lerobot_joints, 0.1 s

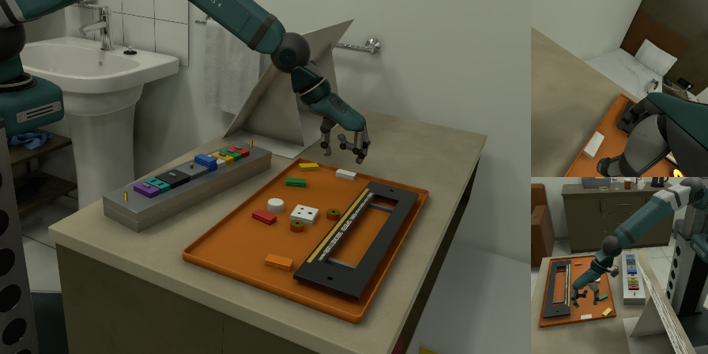R joints 72 53 69 20 20, 308 -696 64, 22 1 -98, 2 -100 -1, 34, tips 15 13 124, 15 81 125, 7 44 74. Torso joints 559. Base. Camera -664 -1007 475, 81 40 -43, 47 -88 6
{"j1.pos": 72.4, "j2.pos": 52.7, "j3.pos": 68.8, "j4.pos": 20.2, "j5.pos": 20.5, "grip.pos": 36, "thumb_x.pos": 15.0, "thumb_y.pos": 13.0, "thumb_z.pos": 124.3, "index_x.pos": 15.4, "index_y.pos": 80.5, "index_z.pos": 125.5, "middle_x.pos": 6.5, "middle_y.pos": 43.9, "middle_z.pos": 74.1, "t1.pos": 558.9, "forward.pos": 0.0, "left.pos": 0.0, "turn_left.pos": 0.0}

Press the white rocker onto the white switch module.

{"j1.pos": 71.5, "j2.pos": 54.7, "j3.pos": 66.2, "j4.pos": 20.2, "j5.pos": 21.5, "grip.pos": 36, "thumb_x.pos": 14.9, "thumb_y.pos": 13.1, "thumb_z.pos": 124.3, "index_x.pos": 15.4, "index_y.pos": 80.4, "index_z.pos": 125.5, "middle_x.pos": 6.5, "middle_y.pos": 43.9, "middle_z.pos": 74.3, "t1.pos": 559.0, "forward.pos": -0.1, "left.pos": 0.0, "turn_left.pos": 0.0}
